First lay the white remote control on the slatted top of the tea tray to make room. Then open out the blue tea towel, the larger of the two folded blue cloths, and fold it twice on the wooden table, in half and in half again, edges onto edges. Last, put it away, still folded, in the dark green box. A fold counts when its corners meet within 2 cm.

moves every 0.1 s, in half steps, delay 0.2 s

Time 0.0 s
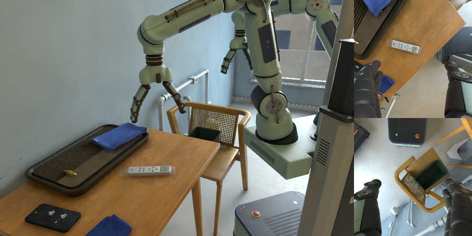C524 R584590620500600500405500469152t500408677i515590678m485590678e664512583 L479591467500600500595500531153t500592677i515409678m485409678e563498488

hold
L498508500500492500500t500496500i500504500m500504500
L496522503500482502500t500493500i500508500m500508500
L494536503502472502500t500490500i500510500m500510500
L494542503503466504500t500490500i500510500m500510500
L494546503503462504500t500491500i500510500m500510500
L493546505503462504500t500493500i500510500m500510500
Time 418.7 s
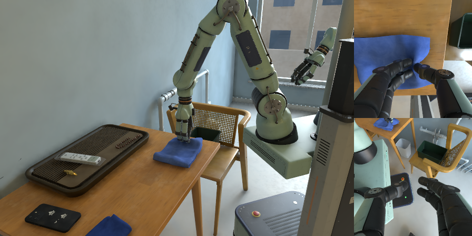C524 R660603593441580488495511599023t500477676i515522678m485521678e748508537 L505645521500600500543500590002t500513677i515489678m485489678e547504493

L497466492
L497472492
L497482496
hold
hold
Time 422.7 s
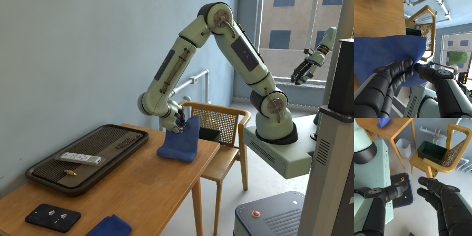C524 R660603593441580488495511599023t500477676i515522678m485521678e748508537 L500622512535561571528421555000t500512677i515490679m485489678e531514485

L453468480472500514500
L449468481470500514500
L445466479468500517500
L447470481468500517500
L451478483466500517500
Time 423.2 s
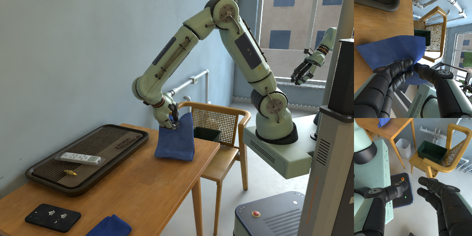C524 R660603593441580488495511599023t500477676i515522678m485521678e748508537 L489616507529578556535437569000t500512677i515489679m485489678e539508488

L453492484466500517500
L460520491468500517500
L470546500470500516500
L486562516472500514500
L502570528476500513500
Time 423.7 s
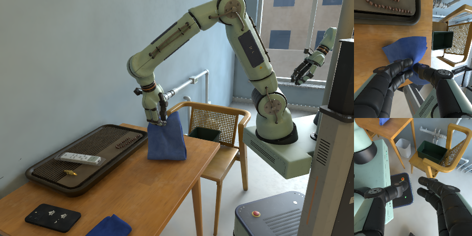C524 R660603593441580488495511599023t500477676i515522678m485521678e748508537 L478614503518593533542462583000t500511677i515490679m485489678e542506489

L515572538480500513500t500497499
L524572543481502511500
L524568545483502508500
L524564543483500508500
L521554537487500508500
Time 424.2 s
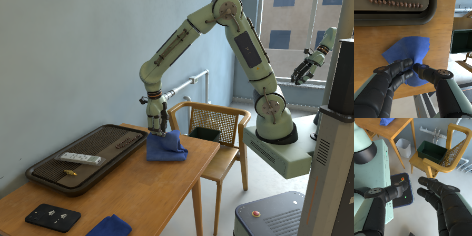C524 R660603593441580488495511599023t500477676i515522678m485521678e748508537 L479634511507599512546486588000t500511677i515490679m485489678e540507493

L519544532489500508500
L514538526491500505500
L513534524493500505500
L508522515
hold
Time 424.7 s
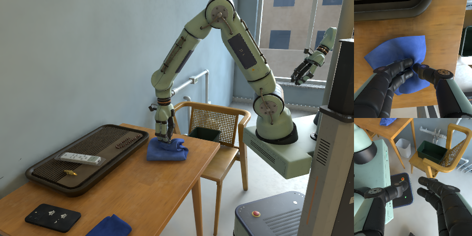C524 R660603593441580488495511599023t500477676i515522678m485521678e748508537 L483646518501600502546498589000t500511677i515490678m485489678e536509497

hold
hold
hold
L500500500500500500500
hold
hold
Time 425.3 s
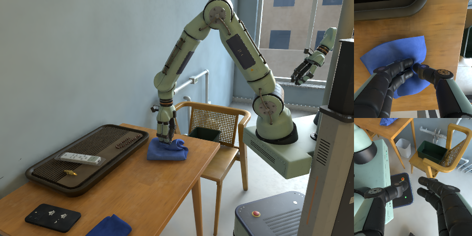C524 R660603593441580488495511599023t500477676i515522678m485521678e748508537 L483648520499600500546500589000t500511677i515490678m485489678e536509498

hold
L500500500500500500500
hold
hold
hold
hold
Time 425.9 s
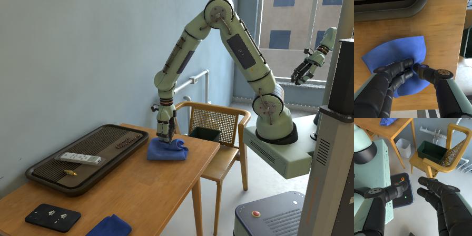C524 R660603593441580488495511599023t500477676i515522678m485521678e748508537 L483647520499600499546501589000t500511677i515490678m485489678e536509498

Lt500499499i500501499m500501499
Lt500506500i500494500m500494500
Lt500514500i500487500m500488500
Lt500515500i500485500m500486500
Li500485501m500486501
Li500487501m500489501
Li500490501m500491501
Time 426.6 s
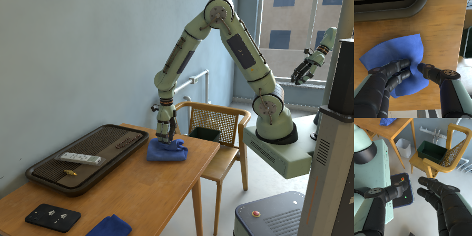C524 R660603593441580488495511599023t500477676i515522678m485521678e748508537 L483647520499600500546501589022t500524677i515481677m485480677e536509498

hold
Li500495501m500495501
Lm500497501
Li500498501m500498501
Lm500499501
Li500499501m500500501
L500498498i500500501m500500501
L503480495501500496500m500501501
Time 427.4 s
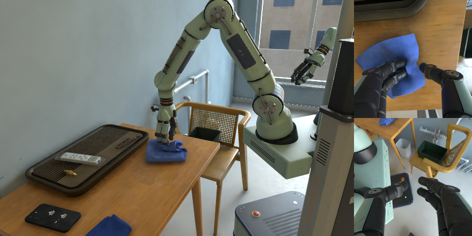C524 R660603593441580488495511599023t500477676i515522678m485521678e748508537 L483647520499600499546501589033t500527677i515471678m485471678e536509498

L507462495501502496500i500500501m500501501
L509464495500514500500i500501501
L510478497498528502500i500502500m500502500
L510490497499536504500m500502499
L511494494499538504500i500502499
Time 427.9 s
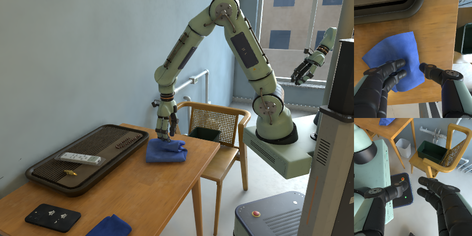C524 R660603593441580488495511599023t500477676i515522678m485521678e748508537 L485640519499600499555501584032t500527677i515473679m485473679e541506496

L511492494499538504500
L511492494499538504500
L514494496500536502500
L513494494501536504500
L513496494499538504500
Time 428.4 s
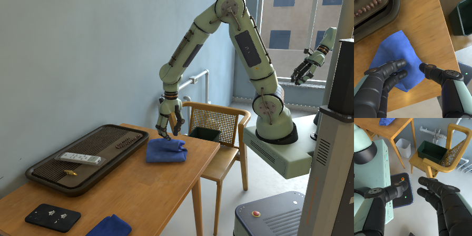C524 R660603593441580488495511599023t500477676i515522678m485521678e748508537 L488639518495600499578504563030t500527677i515474678m485475678e545504494

L513496494499538504500
L513494494498538502500
L513494494499536504500
L513494494499536504500
L513494494499538504500
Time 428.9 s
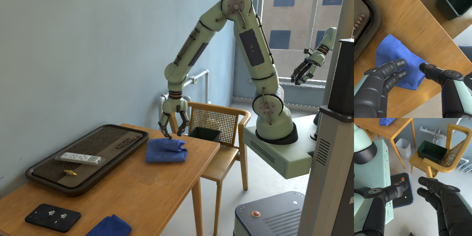C524 R660603593441580488495511599023t500477676i515522678m485521678e748508537 L491637517491600501595508530030t500527677i515474678m485475678e551502491

L511494494499538504500
L514494496499538504500
L513494494499538504500
L513496494501538504500
L511496494500536502500
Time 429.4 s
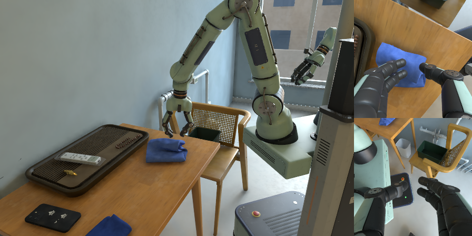C524 R660603593441580488495511599023t500477676i515522678m485521678e748508537 L495636515488599503599512496030t500527677i515474678m485475678e556500488

L514494496498536502500
L513494494499536504500
L513494494499536504500
L509496495498530502500
L506498497500520502500
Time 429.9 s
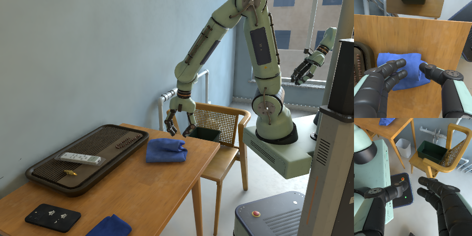C524 R660603593441580488495511599023t500477676i515522678m485521678e748508537 L498634514486599507592515464030t500527677i515474678m485475678e561499485

L504498499500510502500
hold
L500500500
hold
hold
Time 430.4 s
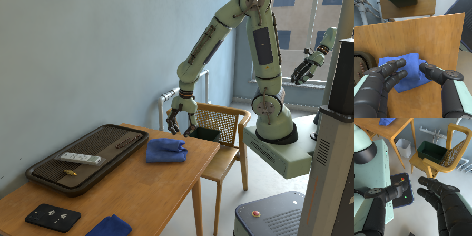C524 R660603593441580488495511599023t500477676i515522678m485521678e748508537 L499634514486599508588516455030t500527677i515474678m485475678e562499484

L500516502
L500534502
L498546502
L498544502
L500540502500500502500
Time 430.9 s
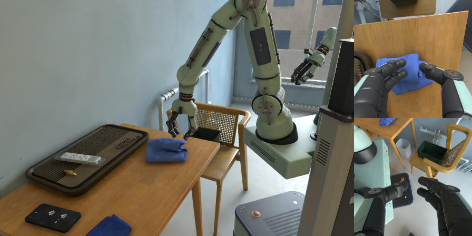C524 R660603593441580488495511599023t500477676i515522678m485521678e748508537 L499640514486599508588516456030t500527677i515474678m485475678e557500487

L500536502
L500522502
hold
hold
hold
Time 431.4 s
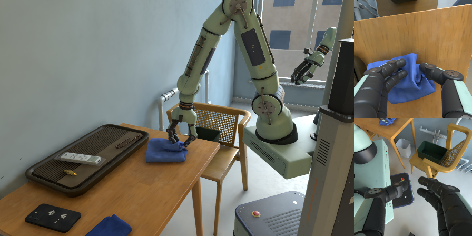C524 R660603593441580488495511599023t500477676i515522678m485521678e748508537 L498647515485599508588517456030t500527677i515474678m485475678e550502490

hold
hold
L498506498501502504500m500499500
L496510501501502508500
hold
L498502502
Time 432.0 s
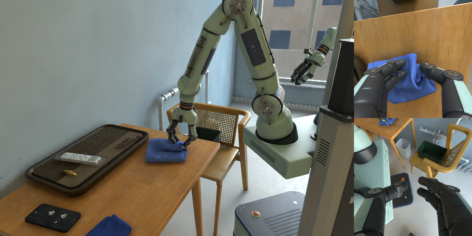C524 R660603593441580488495511599023t500477676i515522678m485521678e748508537 L498648514483598508587519455030t500527677i515474678m485475678e550502490

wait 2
Lm500499501
Lt500498500i500502500m500501501
Lt500495500i500505500m500504500
Lm500505500
Lt500495500i500505500m500506500
Lt500495500i500505500m500505500
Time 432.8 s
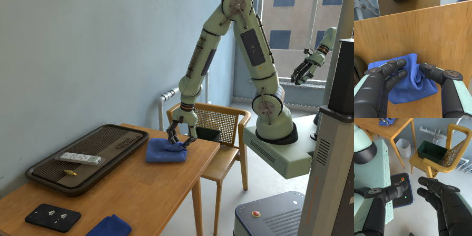C524 R660603593441580488495511599023t500477676i515522678m485521678e748508537 L498648515482598509587520455027t500525677i515476678m485476678e550502491

Lt500495500i500505500m500506500
Lt500495500i500505500m500506499
Lt500495500i500505500m500506499
Lt500495500i500505500m500506499
Lt500495500i500505500m500506500
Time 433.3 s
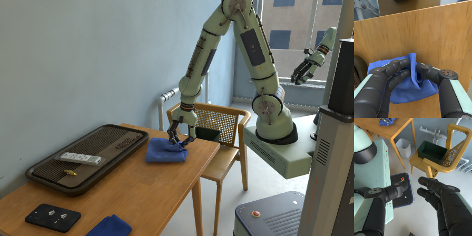C524 R660603593441580488495511599023t500477676i515522678m485521678e748508537 L498648515482598509587520455013t500517677i515483678m485482679e550502491

Lt500495500i500505500
Lt500494500i500506500m500506500
Lt500494500i500506500m500507499
Lt500493499i500507499m500508498
Lt500497498i500505498m500504498
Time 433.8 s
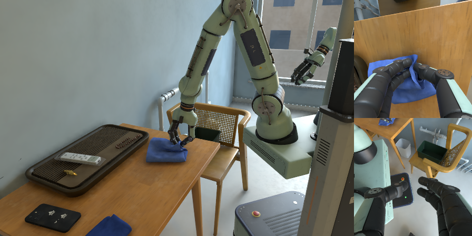C524 R660603593441580488495511599023t500477676i515522678m485521678e748508537 L498648515482598509587520455001t500511678i515490679m485486680e550502491

Lt500493497i500506497m500507497
Lt500490495i500508496m500510496
Li500508497
Lt500490496m500509497
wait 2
R475504497501496504500 L500494500
R445508494501492506500 L498488500
R416514489501486510500 L496480503
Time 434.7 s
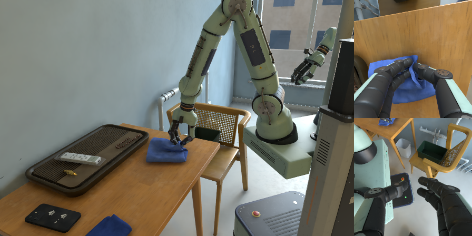C524 R659603593440579488494511599023t500477676i515522678m485521678e747507538 L498648515482598509587520455000t500510678i515490679m485488679e550502490

R397518488504484512500 L497476505
R389520487504484514500 L497472505
R387520485504484516500 L497472505
R385518486504482516500 L496472503
R385518488504482516500 L496472503
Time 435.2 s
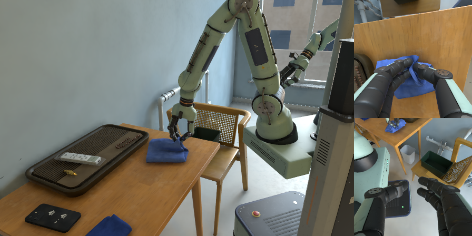C524 R636607590436575481481508598023t500477676i515522678m485521678e731501551 L497642515482598509587520455000t500510678i515491679m485489679e554501488

R385518488502484516500 L495472505
R387520483502484518500 L495472507
R388520477502482518500e389510544 L495472505
R391520469500482516500 L495472505500498498500
R391520459498480512500 L493470505499496496500
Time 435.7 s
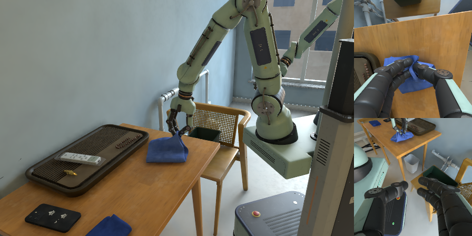C524 R606612586431567472465503594023t500477676i515522678m485521678e700498565 L496635517482598509587520455000t500510678i515490679m485489679e560499485

R396520452495480511500 L495470507499496494500
R400520445493480511500 L493470509499496494500
R401520443493480511500e406536521 L493468509499496494500
R401522441493480511500e405540517 L491468509497496494500
R401522439493480511500e407544515 L491470509497496494500
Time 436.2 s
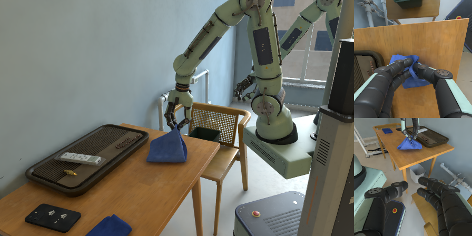C524 R576618573432559456446502584023t500477676i515522678m485521678e669506575 L494626518485599508589517458000t500510678i515491679m485489679e564499483

R399522439493480511500e409548515 L491472509497496494500
R401520441493478511500e411552512 L491470509499496494500
R403520443493480511500 L493472507499496494500
R410520448495482509500 L493474507499496494500
R431516457495486507500 L495480507497496496500
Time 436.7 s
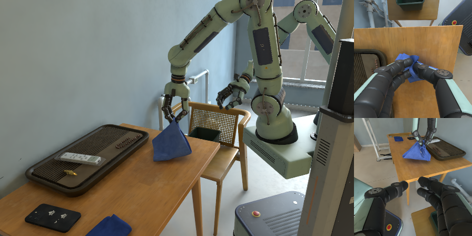C524 R551623557438551440431501572023t500477676i515522678m485521678e645519578 L492619521490599506591512461000t500510678i515491679m485489679e564498484

R454508472497490506500 L497486505
R478502487 L498492502500498498500
R493500495 L500496500
hold
R500500500
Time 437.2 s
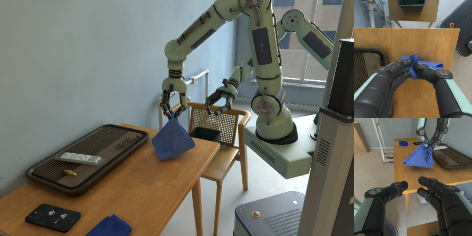C524 R540626551441547434426500567023t500477676i515522678m485521678e637526579 L491616521492600505592509463000t500510678i515491679m485489679e564498484

hold
hold
hold
R498500500493504493500 L502498502502502498500
R496500499484510484500 L504498501504502497500
R494500499476516473500 L504500499505502495500
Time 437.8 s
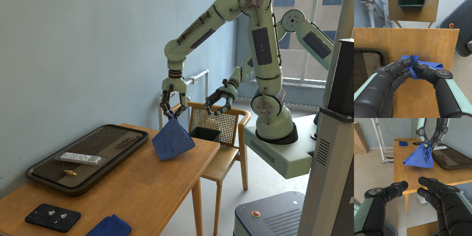C524 R540626551441547434426500567023t500477676i515522678m485521678e637526579 L491616521492600505592509463000t500510678i515491679m485489679e563498484

R494498499469520466500 L506500499507502493500
R492496497465524463500e483504478 L506500501509502491500
R492498497464526461500 L506500501509502493500
R491498495464524461500 L508500499509502493500
R492498499464524461500 L508498501509502493500
